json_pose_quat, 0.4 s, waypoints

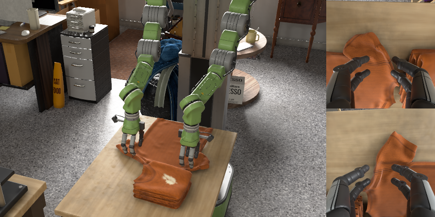R 584 -133 47, 1 0 -100, -100 0 -1, 49, tips 19 -33 147, 18 33 146, -18 33 146, -18 -33 146. L 584 115 46, 0 0 -100, 100 0 0, 50, tips 18 33 147, 18 -33 146, -18 -33 146, -18 33 146. Base. Camera 1818 423 1024, -82 -28 -50, -33 94 1
{"right": {"position": [0.584, -0.133, 0.047], "rotation": [0.002, -0.706, 0.708, -0.002], "gripper": 0.049, "thumb": [0.019, -0.033, 0.147], "index": [0.018, 0.033, 0.146], "middle": [-0.018, 0.033, 0.146], "ring": [-0.018, -0.033, 0.146]}, "left": {"position": [0.584, 0.115, 0.046], "rotation": [0.001, -0.706, -0.708, 0.000], "gripper": 0.050, "thumb": [0.018, 0.033, 0.147], "index": [0.018, -0.033, 0.146], "middle": [-0.018, -0.033, 0.146], "ring": [-0.018, 0.033, 0.146]}, "base": [0.000, 0.000, 0.000]}

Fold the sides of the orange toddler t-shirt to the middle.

{"right": {"position": [0.571, -0.143, 0.089], "rotation": [0.001, -0.670, 0.743, 0.000], "gripper": 0.050, "middle": [-0.018, 0.034, 0.146]}, "left": {"position": [0.568, 0.128, 0.088], "rotation": [-0.001, -0.668, -0.744, -0.001], "ring": [-0.018, 0.034, 0.146]}}
